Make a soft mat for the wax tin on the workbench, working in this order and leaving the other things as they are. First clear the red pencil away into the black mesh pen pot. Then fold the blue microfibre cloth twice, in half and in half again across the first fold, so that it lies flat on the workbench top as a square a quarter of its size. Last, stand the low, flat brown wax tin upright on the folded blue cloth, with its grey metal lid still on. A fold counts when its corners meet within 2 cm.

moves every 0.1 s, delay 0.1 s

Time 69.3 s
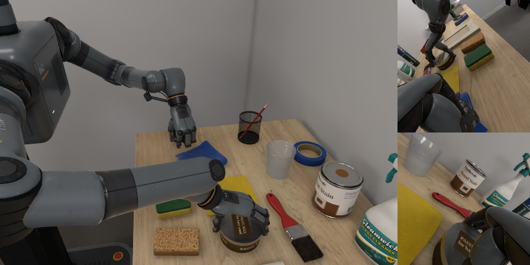C533 R526652377514599501599486507096t517485621i529606623m506607624r482602621e438567318 L487644449500600500458500591000t534455586i523463619m506456575r487460567e417613533

Rt500500501i500500499r500502500 Lt490501496
R499501500t500499500i500503498m500502499r500502500 Lt490501497
Ri501505498m500503499r500502500 Lt490500497
Rt501500500i501508496m500506497r499506498 Lt490501497
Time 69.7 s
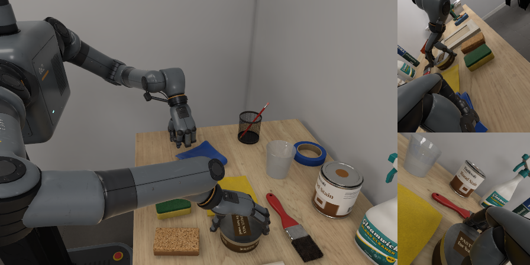C533 R526652377515599501599485508096t516480619i529608623m506609624r482604621e438567318 L487644449500600500458500591000t534455586i523463619m506456575r487460567e417613533

Rt500492495i502513490m500510494r499510495 Lt490501496
Rt500488493i502513490m500510493r499512493 Lt490502497
Rt500494496i501509493m500505496r499509495 Lt490501496
Rt500500499i500501499m500501499 Lt490501497
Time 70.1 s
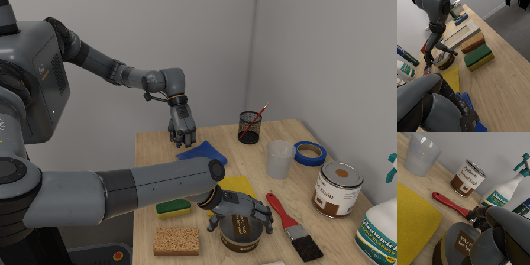C533 R526652377514599501599486508096t517473615i531621614m506619617r481615616e438568318 L487644449500600500458500591000t534455586i523463619m506456575r487460567e417613533

Rt500502501i500496502r500502499 Lt490501496
Ri499495503 Lt490501497
Lt490501496
Lt490501497
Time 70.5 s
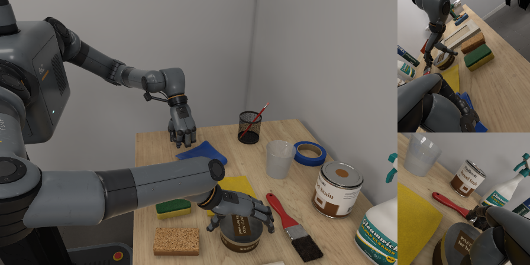C533 R526652377514599501599486508096t517474615i530619615m506619617r481619614e438568318 L487644449500600500458500591000t534455586i523463619m506456575r487460567e417613533

R500497500 Lt490501496
R500489500t500499499 Lt490501497
R499480500 Lt490501496
R496472502500500501500 Lt490501497
